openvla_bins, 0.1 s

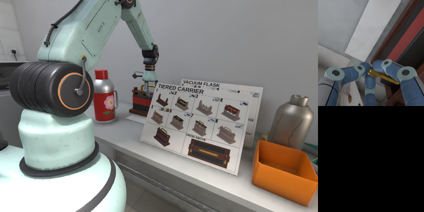R -56 -64 878, -3 95 31, 50 -26 83, 8, tips 0 -10 146, 12 5 147, -13 6 147. Base. Camera 1238, 3 -95 -32

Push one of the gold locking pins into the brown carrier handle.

114 124 137 127 129 128 0 128 128 128 128 128 128 128 128 128 128 128 128
